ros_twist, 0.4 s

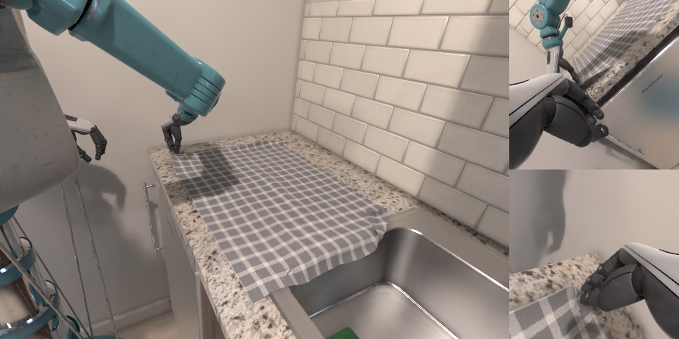R 507 -110 946, 0 0 -100, 29 96 0, 0, tips 15 37 125, 22 50 125, 6 51 127. L 308 31 976, 12 -13 -98, -66 73 -18, 10, tips 15 -34 124, 21 -59 125, 4 -60 125. Camera -243 -619 1324, 85 25 -46, 30 -95 5

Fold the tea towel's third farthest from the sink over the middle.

right_twist: {linear: {x: 0.011, y: 0.045, z: -0.006}, angular: {x: 0.18, y: -0.08, z: -0.11}}
right_gripper: {position: 0.000}
right_thumb: {thumb_x: 0.000, thumb_y: 0.000, thumb_z: 0.000}
right_index: {index_x: 0.000, index_y: 0.000, index_z: 0.000}
right_middle: {middle_x: 0.000, middle_y: 0.000, middle_z: 0.000}
left_twist: {linear: {x: 0.000, y: 0.000, z: 0.000}, angular: {x: 0.00, y: 0.00, z: 0.00}}
left_gripper: {position: 0.010}
left_thumb: {thumb_x: 0.000, thumb_y: 0.000, thumb_z: 0.000}
left_index: {index_x: 0.000, index_y: 0.000, index_z: 0.000}
left_middle: {middle_x: 0.000, middle_y: 0.000, middle_z: 0.000}
